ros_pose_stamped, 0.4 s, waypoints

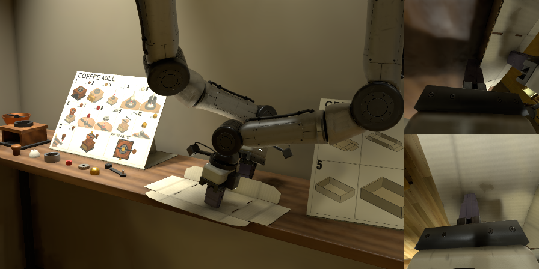R 189 70 18, 16 17 -97, 72 -70 0, 0. L 284 -40 37, -28 30 -91, -61 68 41, 0. Base. Camera -807 314 440, 95 -20 -24, -20 -98 2
right_pose: {position: {x: 0.1888, y: 0.0697, z: 0.0178}, orientation: {x: -0.914, y: -0.387, z: -0.109, w: 0.048}}
right_gripper: {position: 0.0000}
left_pose: {position: {x: 0.2842, y: -0.0400, z: 0.0365}, orientation: {x: 0.349, y: -0.913, z: -0.195, w: 0.078}}
left_gripper: {position: 0.0000}
base: {forward: 0.0000, left: 0.0000, turn_left: 0.000}

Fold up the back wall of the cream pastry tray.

right_pose: {position: {x: 0.1900, y: 0.0678, z: 0.0118}, orientation: {x: -0.913, y: -0.388, z: -0.113, w: 0.045}}
left_pose: {position: {x: 0.2634, y: -0.0166, z: 0.0319}, orientation: {x: 0.350, y: -0.905, z: -0.226, w: 0.090}}
base: {forward: 0.0001, left: 0.0000, turn_left: 0.000}
